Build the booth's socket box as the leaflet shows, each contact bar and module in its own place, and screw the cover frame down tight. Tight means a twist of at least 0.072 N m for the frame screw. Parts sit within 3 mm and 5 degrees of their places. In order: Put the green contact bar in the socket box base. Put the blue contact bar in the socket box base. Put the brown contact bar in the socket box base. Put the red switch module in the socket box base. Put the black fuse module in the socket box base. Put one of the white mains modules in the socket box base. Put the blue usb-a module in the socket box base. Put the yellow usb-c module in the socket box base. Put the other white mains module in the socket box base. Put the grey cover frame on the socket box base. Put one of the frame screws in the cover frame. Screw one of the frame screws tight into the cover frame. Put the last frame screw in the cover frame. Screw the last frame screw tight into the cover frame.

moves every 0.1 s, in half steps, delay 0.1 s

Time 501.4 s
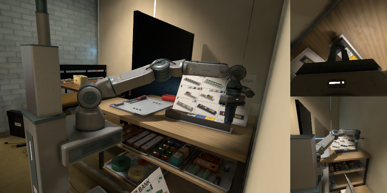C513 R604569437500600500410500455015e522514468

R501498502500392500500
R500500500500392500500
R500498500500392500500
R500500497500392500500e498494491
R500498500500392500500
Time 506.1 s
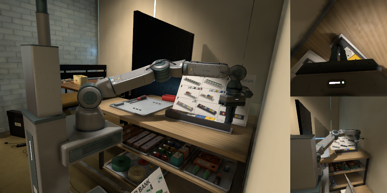C513 R604569437500600501402500480008e522515469

R499500498500572500500
R499498498500572500500
R499498498500572500500e502510506
R497498500498570501500
R497498500500558500500
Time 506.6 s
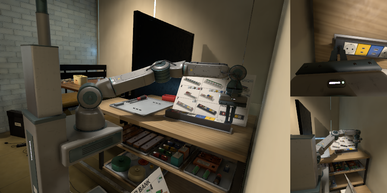C513 R604569437500600500409500541008e522516469

R498500501500542500500
R498500501500522500500
hold
hold
R498500501500500500514
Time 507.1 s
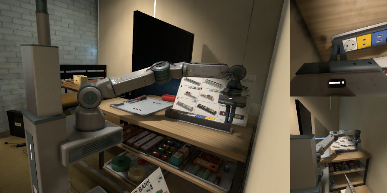C513 R604569437500600500426500567008e522517470

R498500501500500500508
hold
hold
hold
hold
R499500498500480500500
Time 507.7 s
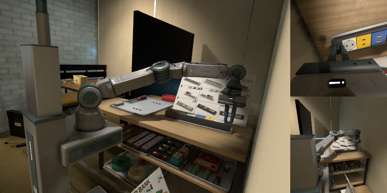C513 R604569438500600500426500567016e522517470

R499500498500456500500
R502500499500426500500
R503498500500406500500e501498494
R501498502500394500500
R498500501500392500500
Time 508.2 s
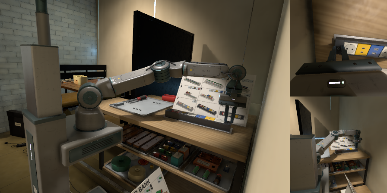C513 R604569437500600500404500528016e522516469

R500500500500392500500
R502500499498392501500
R500500500498392501500e501496494
R498498501500392500500
R499500498500392500500
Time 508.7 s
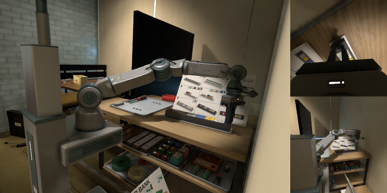C513 R604569437500600500420500440016e522514468

R500498497500392500500
R499500498500392500500e501494494
R500500500500392500500
R500500503500390500500
R500500500500392500500
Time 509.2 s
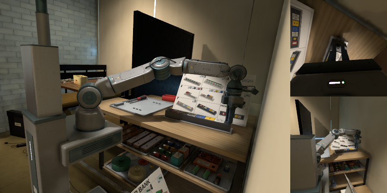C513 R604569437500600500501500400016e521512466

R500500500500392500500
R500500500498392501500
R502498499500392500500e498494491
R500498500500396500500
R500500500500412500500
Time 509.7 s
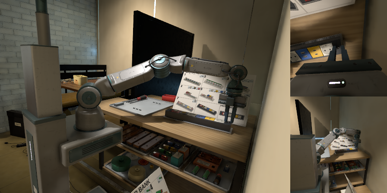C513 R604569437500600500582500442016e520509463

R498500501500434500500
R500500500500464500500
hold
hold
R500500500500500500484
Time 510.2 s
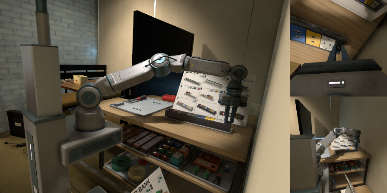C513 R605569437500600500599500487016e520508462

hold
hold
hold
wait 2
R500500500499514498500
R500500500499530498500
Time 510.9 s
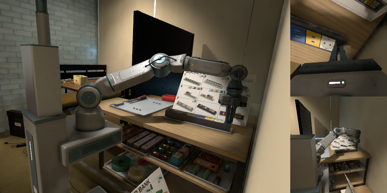C513 R605569437500600500599500487008e520508462

R500500500500550500500
R500500500501564502500e502512506
R500500500500570500500
R500500500500572500500
R500500500500572500500
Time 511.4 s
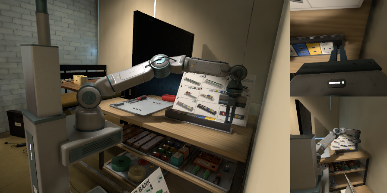C513 R604569437500600500585500447008e520509464

R500500500500572500500
R500500500500572500500
R500500500500572500500e503512510
R500500500500572500500
R500500500500570500500
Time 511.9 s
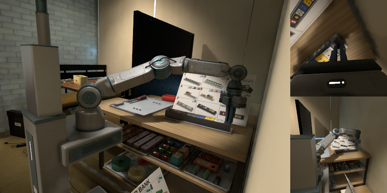C513 R604569437500600500531500405008e521510465

R500500500500570500500
R500500500500572500500
R500500500500572500500
R500500500500572500500
R500500500500572500500
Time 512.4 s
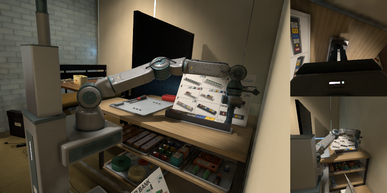C513 R604569437500600500470500404008e521512466

R500500500500572500500e502512509
R500500500500572500500
R499500498500572500500
R499500498500572500500
R499500498500572500500
